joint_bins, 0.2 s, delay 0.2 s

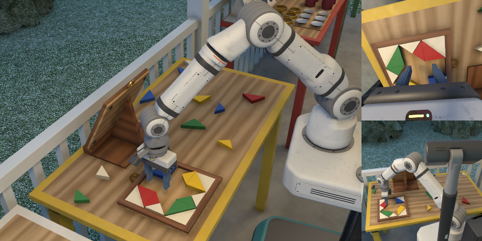R joints -37 42 95 0 43 -40, 521 348 80, 0 0 -100, 97 -22 0, 53. Torso joints 505. Base. Camera 142 1140 960, 29 -75 -60, -94 -35 -1

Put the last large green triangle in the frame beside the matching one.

142 121 142 129 121 137 132 128 128 128 128
